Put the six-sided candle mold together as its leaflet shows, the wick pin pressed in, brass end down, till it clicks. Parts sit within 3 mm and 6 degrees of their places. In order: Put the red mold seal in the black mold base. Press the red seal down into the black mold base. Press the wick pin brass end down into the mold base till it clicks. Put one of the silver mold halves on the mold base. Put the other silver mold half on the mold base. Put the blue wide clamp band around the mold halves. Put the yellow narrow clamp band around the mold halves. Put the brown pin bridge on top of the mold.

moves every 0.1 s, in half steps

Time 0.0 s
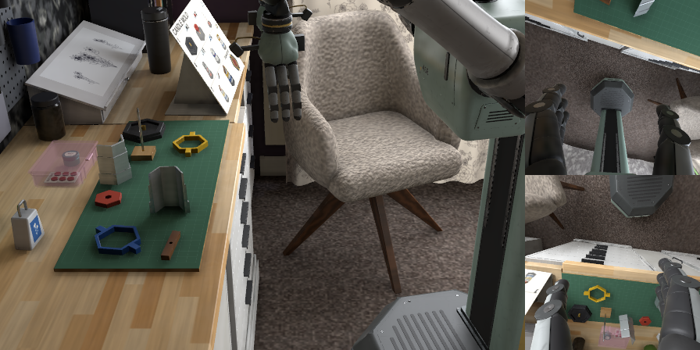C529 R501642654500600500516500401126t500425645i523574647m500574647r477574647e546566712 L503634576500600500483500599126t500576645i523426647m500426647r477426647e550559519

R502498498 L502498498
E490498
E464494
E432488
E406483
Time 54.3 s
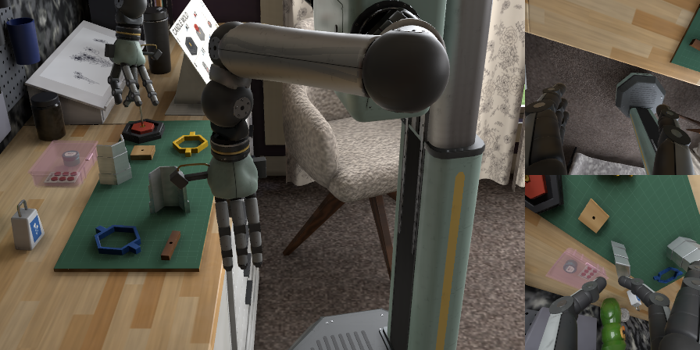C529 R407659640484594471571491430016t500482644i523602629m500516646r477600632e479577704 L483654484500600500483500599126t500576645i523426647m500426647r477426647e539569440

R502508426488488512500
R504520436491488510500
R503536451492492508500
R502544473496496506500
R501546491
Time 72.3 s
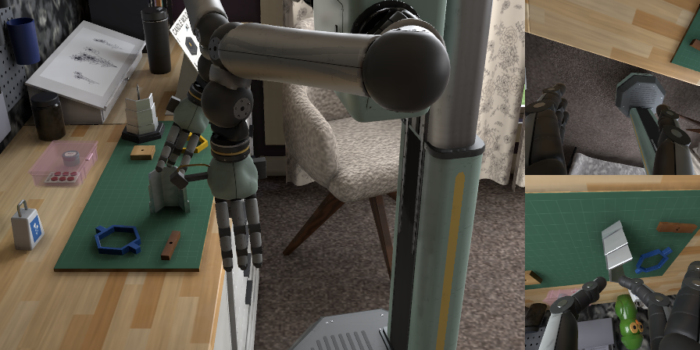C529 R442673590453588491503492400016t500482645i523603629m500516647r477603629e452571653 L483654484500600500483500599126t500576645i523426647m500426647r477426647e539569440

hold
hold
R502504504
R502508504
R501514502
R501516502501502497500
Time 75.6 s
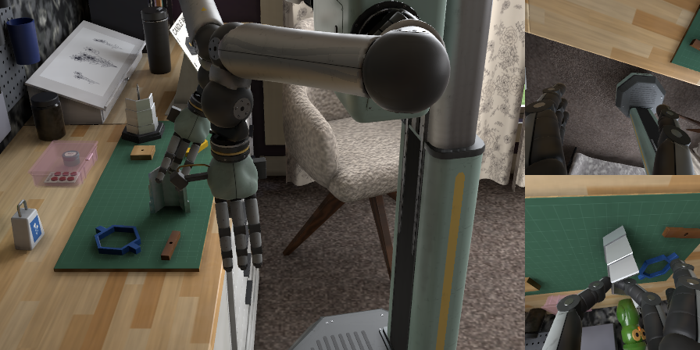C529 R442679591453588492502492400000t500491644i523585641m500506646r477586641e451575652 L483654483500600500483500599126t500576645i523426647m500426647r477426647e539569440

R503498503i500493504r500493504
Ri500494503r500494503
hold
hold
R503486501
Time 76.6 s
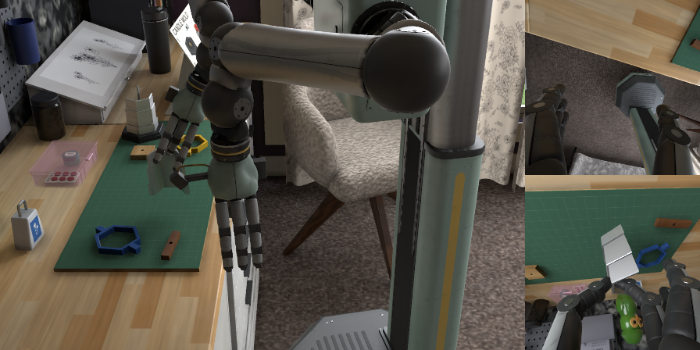C529 R442666591453588492503492400000t500491644i523578645m500506646r477579645e453567655 L483654483500600500483500599126t500576645i523426647m500426647r477426647e539569440

R494448526500496500500e523468551
R487462542500494500500e527482571
R484470554500494500500e531496585
R483476557500492500500e536504591
R483480559500492500500e541510589
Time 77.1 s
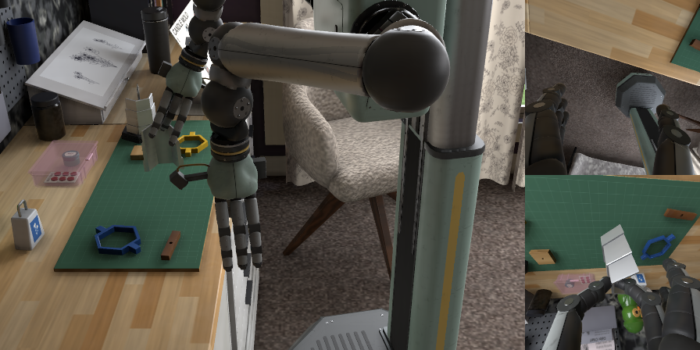C529 R438658602454588489508492401000t500491644i523578645m500506646r477579645e461562674 L483654484500600500483500599126t500576645i523426647m500426647r477426647e539569440

R483480559500492500500e546514589
R483478559500492500500e551518585
R483478557500494500500e550522579
R484478556500494500500e551524572
R483476557500492500500e555520566
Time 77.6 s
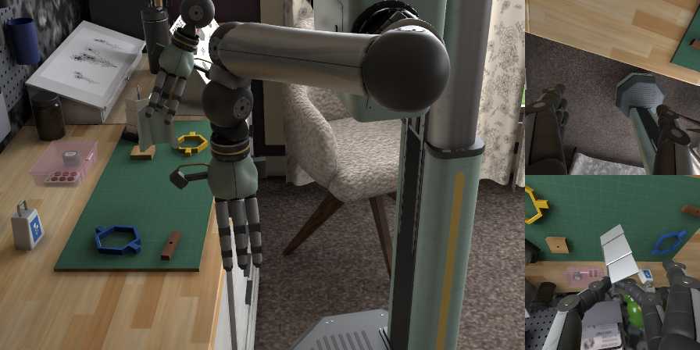C529 R433652619455588486516492402000t500491644i523578645m500506646r477579645e475568697 L483654484500600500483500599126t500576645i523426647m500426647r477426647e539569440

R483478557500492500500e555524559
R483478557500492500500e555524553
R484478556501492502500e555522549
R484478556501492502500
R484478556500494500500
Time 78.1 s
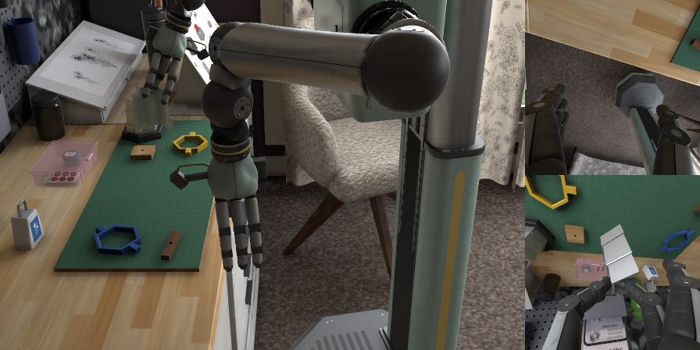C529 R428647633456588482523492403000t500491644i523578645m500506646r477579645e491574711 L483654484500600500483500599126t500576645i523426647m500426647r477426647e539569440

R484478554500494500500
R483478557500492500500
R483478557500492500500
R483478557500492500500
R484478556500492500500
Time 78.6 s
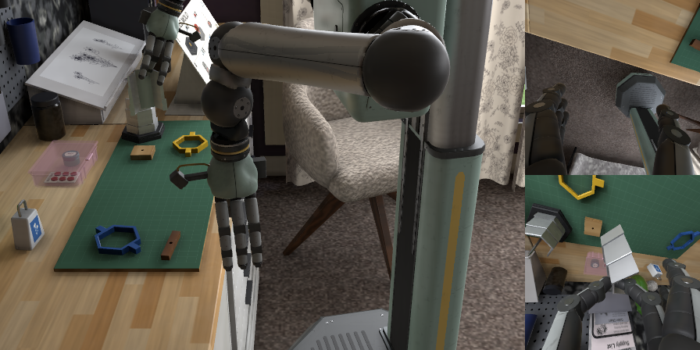C529 R422641650459588478531492405000t500491644i523578645m500506646r477579645e501581718 L483654484500600500483500599126t500576645i523426647m500426647r477426647e539569440

R484476554501494502500
R482476555501494502500
R483478557502492499500
R482480555502492499500
R483482557500494500500
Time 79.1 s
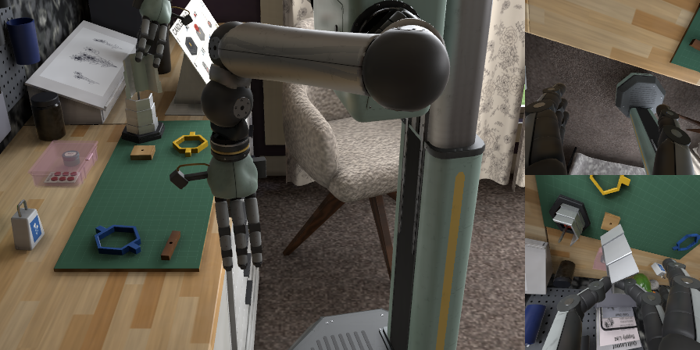C529 R417636665460588476538492408000t500491644i523578645m500506646r477579645e506585720 L483654484500600500483500599126t500576645i523426647m500426647r477426647e539569440

R483488557500494500500
R483492559500492500500
R481494558501492502500
R483496557501494502500
R483498559500494500500
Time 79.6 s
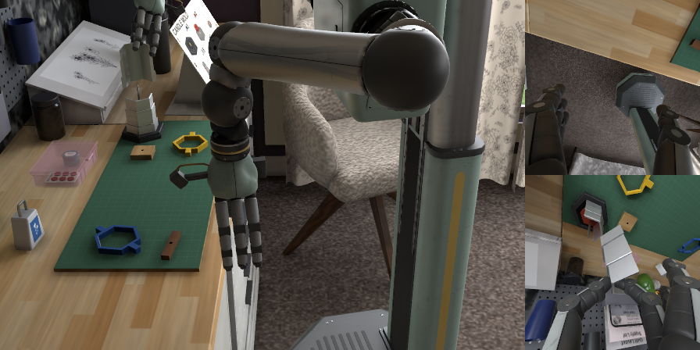C529 R412635681462588473544492411000t500491644i523578645m500506646r477579645e508586721 L483654484500600500483500599126t500576645i523426647m500426647r477426647e539569440

R484496561500494500500
R481496560503494501500
R481498558503494501500e486484493
R482502555500494500500e484480492
R487512547500494500500
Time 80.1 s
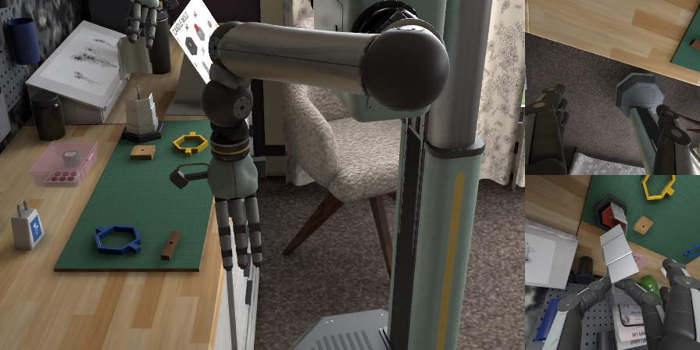C529 R406636697464588470550492414000t500491644i523578645m500506646r477579645e505583720 L483654484500600500483500599126t500576645i523426647m500426647r477426647e539569440

R492528534
R497534519501498502500
R500532506
R504526498
R503518497
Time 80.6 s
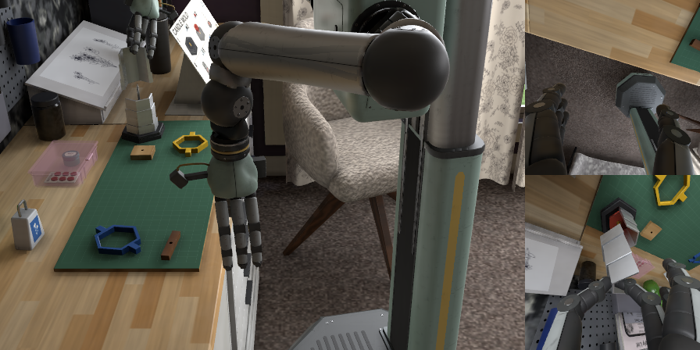C529 R405645701464588470552492415000t500491644i523578645m500506646r477579645e505585720 L483654484500600500483500599126t500576645i523426647m500426647r477426647e539569440

hold
hold
R502496499
hold
hold
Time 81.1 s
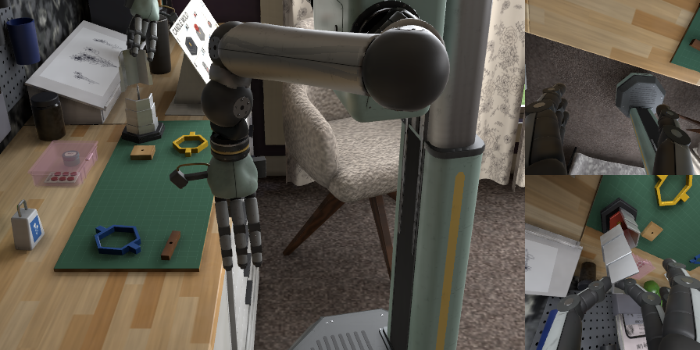C529 R405646701464588470551492415000t500491644i523578645m500506646r477579645e505585720 L483654484500600500483500599126t500576645i523426647m500426647r477426647e539569440

R503500497497500499500
R505508496496502500500
R505516496494502500500
R507522495494502500500
R507528495494502500500
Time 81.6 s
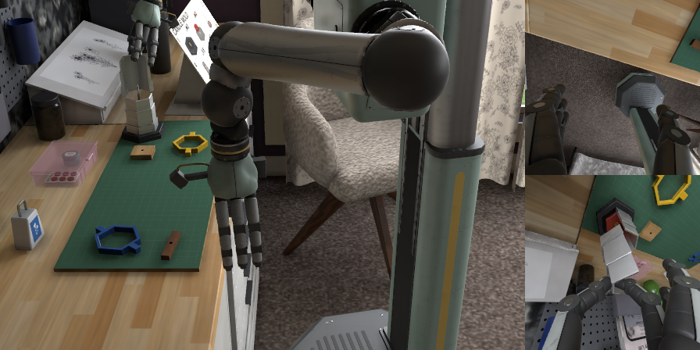C529 R405650700464587467550488414000t500491644i523578645m500506646r477579645e506587720 L483654484500600500483500599126t500576645i523426647m500426647r477426647e539569440

R504530494496500500500
R502532495497500499500
R503534497
R506536498
R505534496
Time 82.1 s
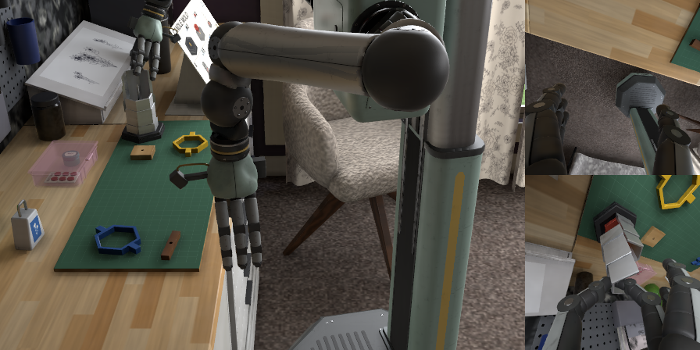C529 R406661699464587465550486414000t500491644i523578645m500506646r477579645e506589721 L483654484500600500483500599126t500576645i523426647m500426647r477426647e539569440

R503530497
R504528498
R504524498
R503518497
R503512497
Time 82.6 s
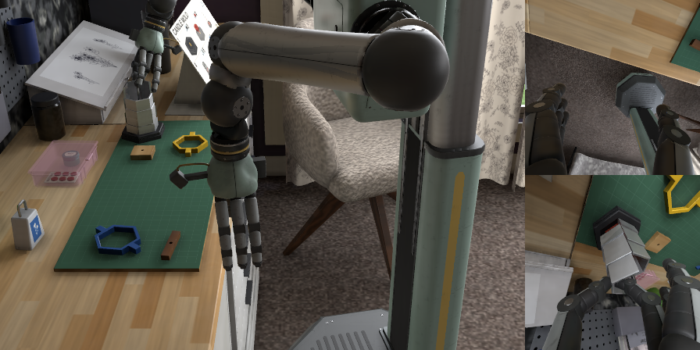C529 R406669699464587465550486414000t500491644i523578645m500506646r477579645e506590721 L483654484500600500483500599126t500576645i523426647m500426647r477426647e539569440

R503508497
R504502498
R504498498
hold
hold
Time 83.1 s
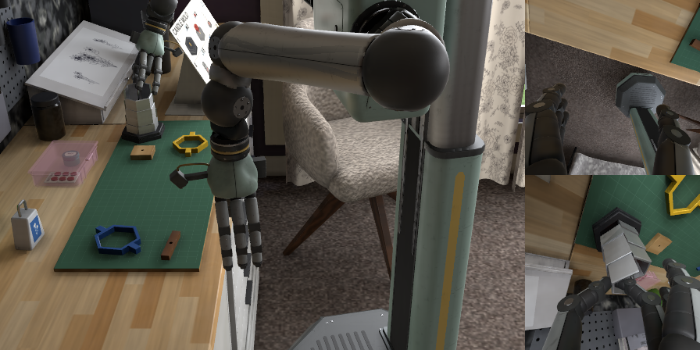C529 R406670699464587465550486414000t500491644i523578645m500506646r477579645e506591721 L483654484500600500483500599126t500576645i523426647m500426647r477426647e539569440

hold
hold
hold
R503496497
hold
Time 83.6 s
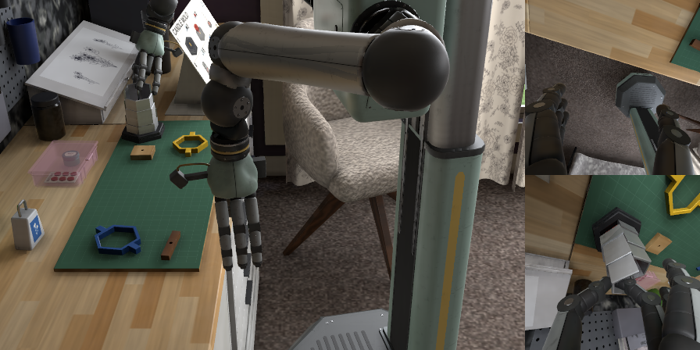C529 R406670698464587465550486414000t500491644i523578645m500506646r477579645e506591721 L483654484500600500483500599126t500576645i523426647m500426647r477426647e539569440

hold
hold
hold
R502500499
R502504499499500503500
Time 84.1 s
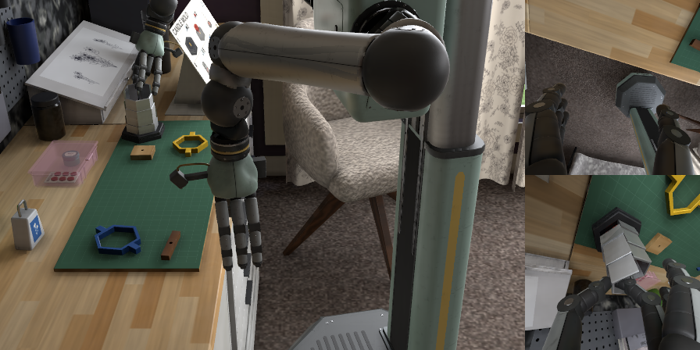C529 R406670698464587465550486414000t500491644i523578645m500506646r477579645e506591721 L483654484500600500483500599126t500576645i523426647m500426647r477426647e539569440

R504506498
R504506498498498501500
R502504499
R502504499
R504502498
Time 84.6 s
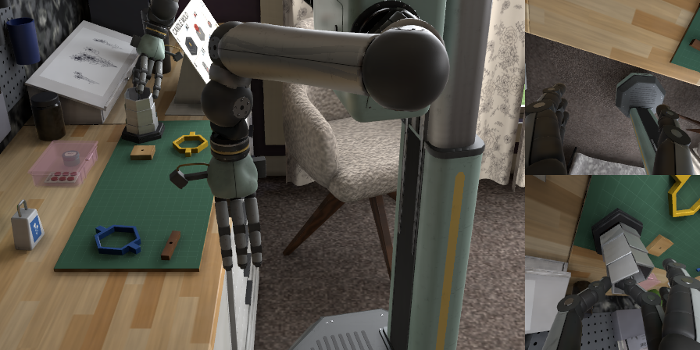C529 R406673698464586464551486415000t500491644i523578645m500506646r477579645e506591721 L483654484500600500483500599126t500576645i523426647m500426647r477426647e539569440

R504502498
R502500499
hold
hold
hold
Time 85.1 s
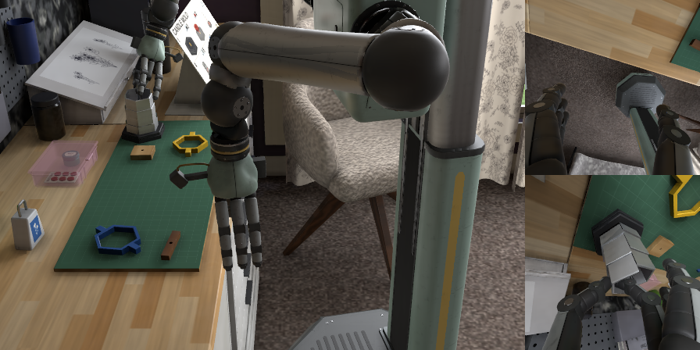C529 R406674698464586464551486415000t500491644i523578645m500506646r477579645e505591721 L483654484500600500483500599126t500576645i523426647m500426647r477426647e539569440

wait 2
R504498498
R503500497
R502502499
R502500499
R502500499
